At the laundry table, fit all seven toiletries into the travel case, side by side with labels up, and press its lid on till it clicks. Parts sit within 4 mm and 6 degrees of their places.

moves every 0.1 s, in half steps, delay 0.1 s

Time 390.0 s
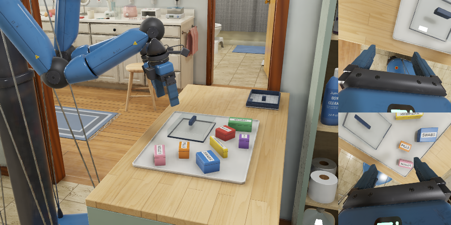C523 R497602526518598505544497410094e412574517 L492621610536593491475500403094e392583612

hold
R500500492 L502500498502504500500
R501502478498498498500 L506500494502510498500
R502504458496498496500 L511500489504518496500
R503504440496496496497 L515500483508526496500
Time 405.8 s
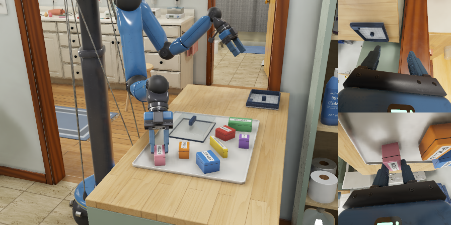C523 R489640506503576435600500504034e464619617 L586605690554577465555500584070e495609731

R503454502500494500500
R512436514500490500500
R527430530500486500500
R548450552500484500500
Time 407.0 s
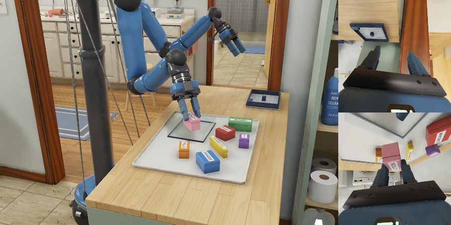C523 R520624540524576440593500538034e464621629 L586605690554577465555500584070e495609731

R576502584502476501500
R575502586503474499500
R575500586501474498500
R575500586500474500500
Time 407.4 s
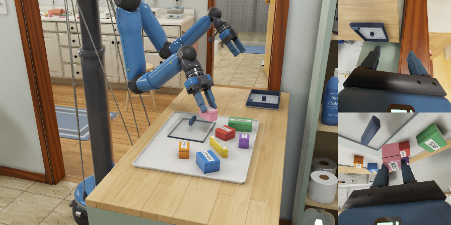C523 R537625559535577446584500554034e463622633 L586605690554577465555500584070e495609731

R576500584500474500500
R576500584501474498500
R575500586501474498500
R575500586500474500500
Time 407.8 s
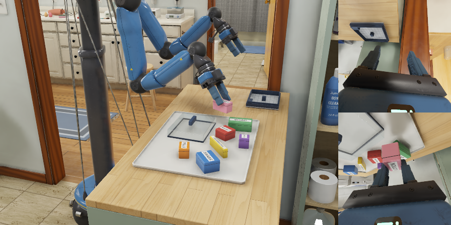C523 R553625578544576453572500569034e465622634 L586605690554577465555500584070e495609731

R575500586500476500500
R575500586501476498500
R575500586501476498500
R574500588500478500500
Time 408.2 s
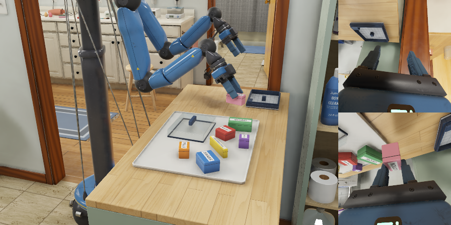C523 R569625597552576462558501581034e472621635 L586605690554577465555500584070e495609731

R574500588500478500500
R572500587503478499500
R571500584503480499500
R569504580500482500500
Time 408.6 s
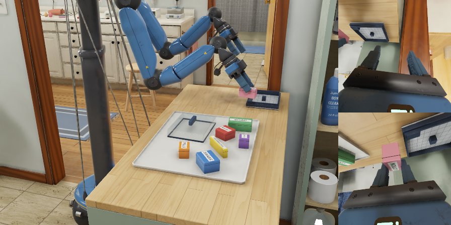C523 R586625616557577471544500590034e482618637 L586605690554577465555500584070e495609731

R563508574500484500500
R543518553501488498500
R522524529501492498500
R507518511
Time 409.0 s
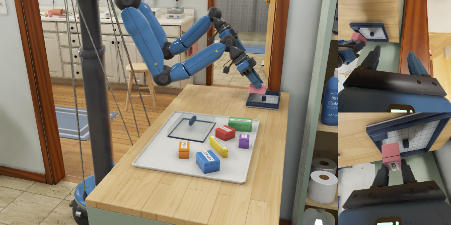C523 R599627631560577478534500594034e491615640 L586605690554577465555500584070e495609731

hold
hold
hold
R501502503
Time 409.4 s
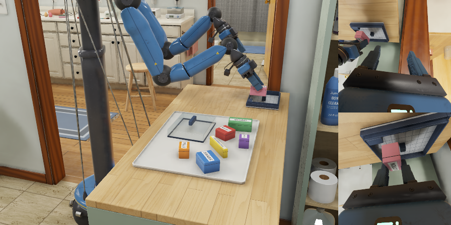C523 R600630632561577479532500595034e490616640 L586605690554577465555500584070e495609731

R501506503
R501512503
R499516502
R500518500
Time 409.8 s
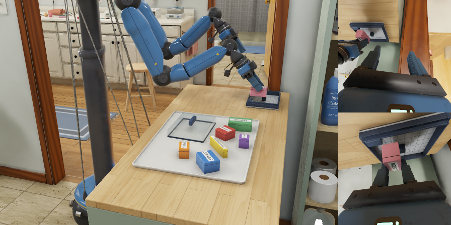C523 R600631633561577479532500595034e490616641 L586605690554577465555500584070e495609731

R500516500
R498516499
R497518501
R497516501
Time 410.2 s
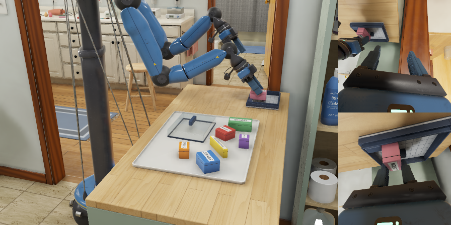C523 R600636633561577479532500595034e489616641 L586605690554577465555500584070e495609731

R496514502
R497510501
hold
R500500500
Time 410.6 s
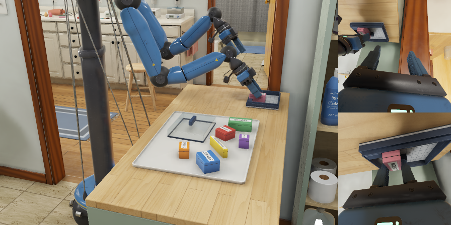C523 R600639633561577479532500595034e487617640 L586605690554577465555500584070e495609731

hold
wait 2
R498498499501500498514
R498498499501500498507
hold
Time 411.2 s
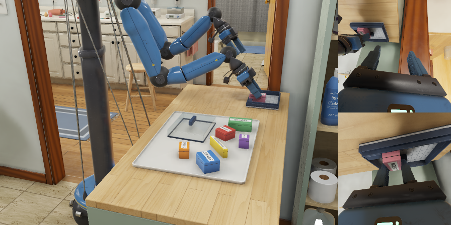C523 R600639633561576480532499595034e487617640 L586605690554577465555500584070e495609731

hold
hold
hold
R500490500
